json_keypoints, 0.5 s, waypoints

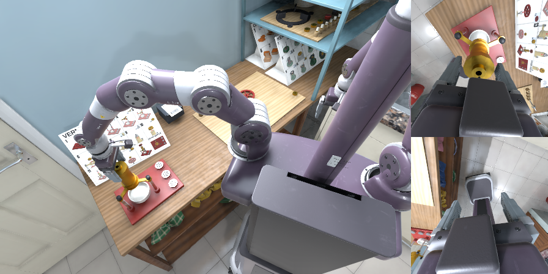R 369 -50 264, 0 0 -100, 0 -100 0, 94. L -142 630 254, -1 2 -100, 88 48 0, 79. Base. Camera -330 82 948, 51 34 -79, 43 -90 -12
{"right": {"points": [369.5, -49.4, 384.3, 369.4, 7.4, 264.2, 369.4, -106.6, 264.4]}, "left": {"points": [-141.9, 627.7, 374.3, -99.3, 653.5, 254.5, -185.7, 606.2, 254.1]}, "base": [0.0, 0.0, 0.000]}

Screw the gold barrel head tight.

{"right": {"points": [369.5, -49.2, 384.3, 369.4, 7.5, 264.2, 369.4, -106.5, 264.4]}, "left": {"points": [-141.6, 628.1, 375.2, -110.4, 647.7, 255.4, -173.9, 612.8, 255.1]}, "base": [-0.2, 0.1, 0.000]}
